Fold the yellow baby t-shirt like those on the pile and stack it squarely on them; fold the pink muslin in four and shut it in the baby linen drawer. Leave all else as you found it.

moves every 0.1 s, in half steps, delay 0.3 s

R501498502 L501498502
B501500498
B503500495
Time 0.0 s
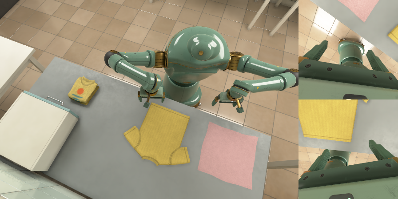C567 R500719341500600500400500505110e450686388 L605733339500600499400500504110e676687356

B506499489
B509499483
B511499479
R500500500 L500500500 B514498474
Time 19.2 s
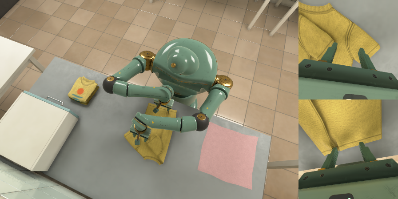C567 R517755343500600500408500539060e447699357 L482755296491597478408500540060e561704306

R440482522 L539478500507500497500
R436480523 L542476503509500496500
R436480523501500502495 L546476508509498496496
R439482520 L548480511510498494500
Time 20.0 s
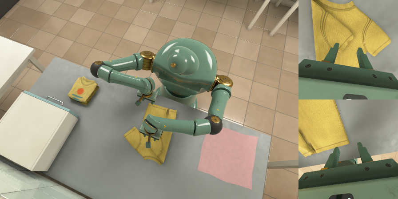C567 R493748352501600500408501540050e427699382 L498747296495599489408500539051e574698300

R431488441499500503497 L565494556509500494496
R434492427 L560496564509500496500
R444494419 L551496570509500496500e533488497
R458500416 L537500576
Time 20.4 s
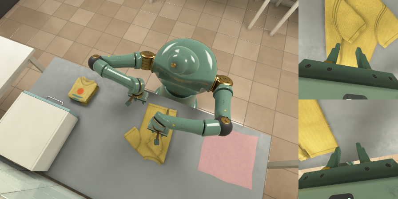C567 R479746350501600500408501539043e423700393 L510745303497600495408500540044e584694298

R468504414498500501496 L524504581503500497495
R475508415 L511508586
R479512416 L502510587
R487514423 L492512578
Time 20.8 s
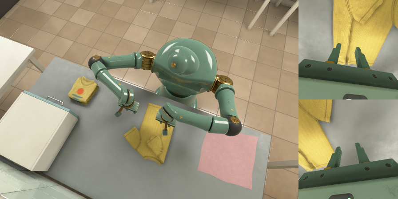C567 R467745333500600501408500539040e424699390 L520744317499600499408499540040e592691297

R492514436498500501497 L485512564500498500496
R497514454498500501507 L476514548
R499516466 L474514536
R502516473 L470514527e460516507
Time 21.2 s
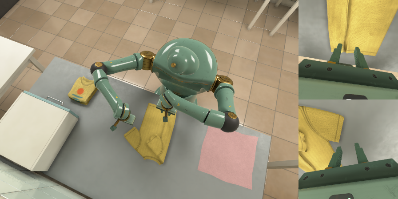C567 R463747316501600501408500539036e429699379 L521747334500600500408500540035e586687301

R502516478 L469514525e462518507
R502516484 L468516523e461514511
R504514488498500501503 L468516521501500502503e467508513
R504512490 L469514519
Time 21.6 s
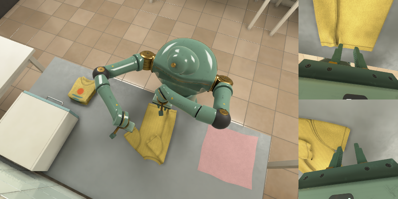C567 R462750308500600500408500539033e432701373 L516750343501600500408501539031e577687304

R505514491500500500496 L472512516500500500495
R505510496 L475510514
R504508499 L481508512
L490506506
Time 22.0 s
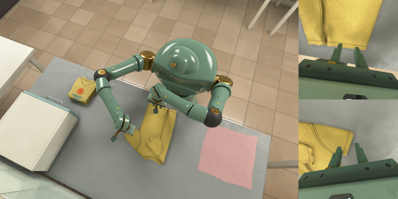C567 R463754305500600500408500539033e433703370 L508754347500600500408500539034e568689308

L496502501
hold
hold
hold
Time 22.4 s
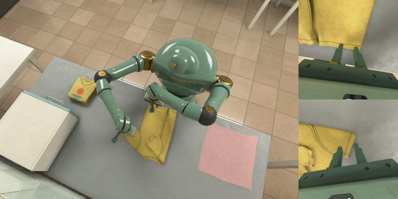C567 R463756304500600500408500539032e433704369 L504756349501600500408501539029e565690309

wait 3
R501498502
hold
hold
R501500502 L497498503
R500502500500498500500 L491500504
R500506500 L487500505500498500500
R500508500500498500500 L487502505500496500500
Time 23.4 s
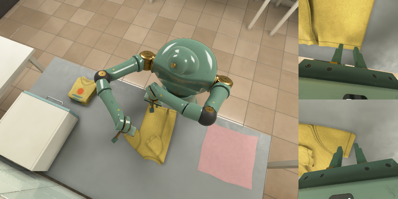C567 R463756304500600500408500539032e433704369 L504756349500600500408500539029e565690309

R498510501500498500500 L485504506501494502500
R497510499500496500500 L483506507
R497512499500496500500 L485508506500496500500
R499512498500496500500 L487510505498494501500
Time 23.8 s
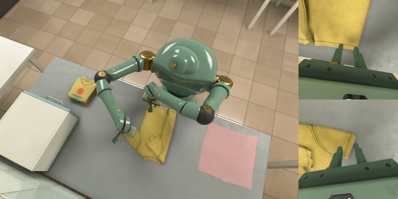C567 R463757304500600500407500538032e433704369 L502756350500600500407500537029e563691310

R497510499 L489512504
R497510499500498500500 L491512504500496500500
R497510499500496500500 L493514503
R499510498 L494514502500498500500
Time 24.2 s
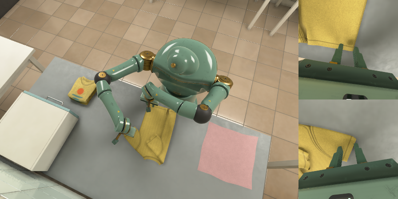C567 R462760304500600500406500535032e433706369 L498758351500600500406500534029e560692312

R500506500498498501500 L496512501500498500500
R500504500 L498510501
L500506500
R500504500500500500495 L502502499500500500497
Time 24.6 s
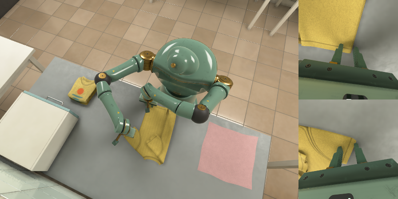C567 R462762303500600500406500533032e433707368 L497761351500600500405500532029e558693313

R502504499 L504500500500500500507
R506504498500500500496 L504500500500500500506
R508504499 L504500499500500500505
R506504500502500499496 L504498499500500500505
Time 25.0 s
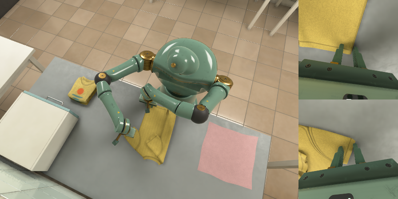C567 R462762303500600500406500533027e433707369 L497762351500600500405500531026e557694313

R506504500 L504498499
R506504500500500500496 L504500499500500500497
R506504500 L506500500
R506504500500498500496 L504500500500500500497
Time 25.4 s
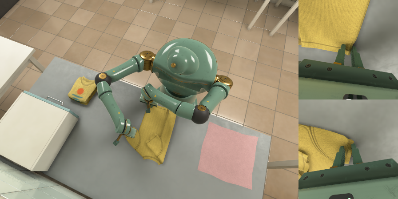C567 R463762303500600500406500533020e433707368 L497762351500600500405500532017e558694312

R506504500 L504498500
R506504498500500500497 L504500499500500500497
R506504498 L504500499
L504500499
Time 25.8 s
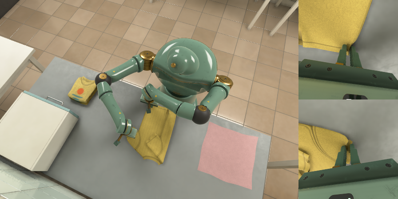C567 R464762302499600500405500533012e434707367 L498762351500600500405500532011e559694312

R504504500
hold
hold
R501504502502500499497 L500500500500500500497
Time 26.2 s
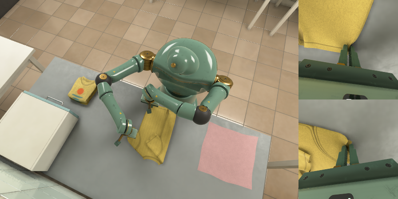C567 R464762302499600500406499533008e434707367 L499762350500600500405500532007e559694311

hold
L503500501500500500504
R502504499499500498504
hold
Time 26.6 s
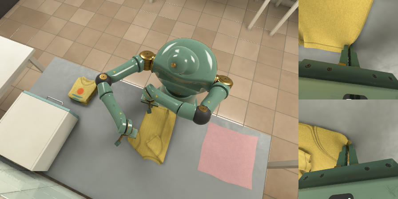C567 R465762302500600500406500533004e434707367 L499762350500600500405500532004e560694311

R501504502500500500500 L500500500498500501497
R501504502500500500495
hold
hold
